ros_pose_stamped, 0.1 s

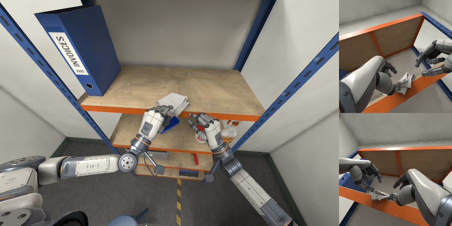R 410 -55 1318, 70 70 -9, 13 0 99, 7, tips 15 31 124, 15 63 125, 6 44 74, -10 40 66, -21 39 59. L 422 31 1330, 83 -46 -31, -29 13 -95, 17, tips 15 -24 124, 15 -70 126, 7 -43 74, -10 -40 66, -22 -39 60. Camera 119 7 1666, 67 6 -74, 8 -100 0
right_pose: {position: {x: 0.4105, y: -0.0552, z: 1.3178}, orientation: {x: 0.313, y: 0.667, z: 0.636, w: 0.230}}
right_gripper: {position: 0.0074}
right_thumb: {thumb_x: 0.0150, thumb_y: 0.0310, thumb_z: 0.1245}
right_index: {index_x: 0.0152, index_y: 0.0631, index_z: 0.1254}
right_middle: {middle_x: 0.0061, middle_y: 0.0437, middle_z: 0.0743}
right_ring: {ring_x: -0.0103, ring_y: 0.0401, ring_z: 0.0657}
right_little: {little_x: -0.0212, little_y: 0.0386, little_z: 0.0595}
left_pose: {position: {x: 0.4223, y: 0.0307, z: 1.3301}, orientation: {x: -0.420, y: 0.693, z: -0.508, w: 0.290}}
left_gripper: {position: 0.0174}
left_thumb: {thumb_x: 0.0148, thumb_y: -0.0242, thumb_z: 0.1239}
left_index: {index_x: 0.0148, index_y: -0.0700, index_z: 0.1256}
left_middle: {middle_x: 0.0066, middle_y: -0.0432, middle_z: 0.0740}
left_ring: {ring_x: -0.0099, ring_y: -0.0400, ring_z: 0.0659}
left_little: {little_x: -0.0216, little_y: -0.0392, little_z: 0.0596}

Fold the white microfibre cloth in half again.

right_pose: {position: {x: 0.4158, y: -0.0326, z: 1.3173}, orientation: {x: 0.301, y: 0.663, z: 0.641, w: 0.241}}
right_gripper: {position: 0.0085}
right_thumb: {thumb_x: 0.0151, thumb_y: 0.0306, thumb_z: 0.1245}
right_index: {index_x: 0.0148, index_y: 0.0638, index_z: 0.1254}
right_middle: {middle_x: 0.0059, middle_y: 0.0431, middle_z: 0.0736}
right_ring: {ring_x: -0.0099, ring_y: 0.0399, ring_z: 0.0659}
right_little: {little_x: -0.0209, little_y: 0.0386, little_z: 0.0594}
left_pose: {position: {x: 0.4221, y: 0.0453, z: 1.3359}, orientation: {x: -0.414, y: 0.713, z: -0.495, w: 0.273}}
left_gripper: {position: 0.0175}
left_thumb: {thumb_x: 0.0148, thumb_y: -0.0234, thumb_z: 0.1239}
left_index: {index_x: 0.0147, index_y: -0.0696, index_z: 0.1256}
left_middle: {middle_x: 0.0066, middle_y: -0.0432, middle_z: 0.0741}
left_ring: {ring_x: -0.0099, ring_y: -0.0404, ring_z: 0.0656}
left_little: {little_x: -0.0213, little_y: -0.0395, little_z: 0.0592}
